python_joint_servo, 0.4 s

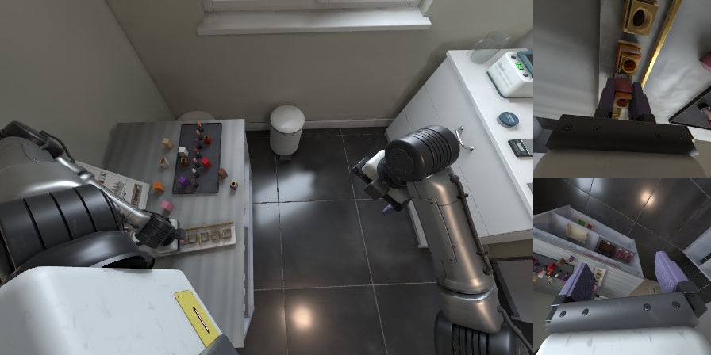R joints 62 8 -60 95 62 -115 73, 493 18 382, 0 0 -100, 0 -100 0, 94. L joints -37 67 -48 128 3 -56 42, 29 329 63, 0 0 -100, 52 85 0, 23. Torso joints 522. Base. Camera 198 45 857, 26 30 -92, 76 -65 0
right.servo_j([1.090, 0.145, -1.049, 1.661, 1.087, -2.008, 1.278])
right.gripper.move(0.094)
left.servo_j([-0.653, 1.166, -0.834, 2.230, 0.047, -0.980, 0.731])
left.gripper.move(0.023)
torso.move(0.522)
base.move(0.000, 0.000, 0.000)

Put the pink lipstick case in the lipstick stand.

left.servo_j([-0.654, 1.160, -0.835, 2.224, 0.043, -0.977, 0.730])
left.gripper.move(0.014)
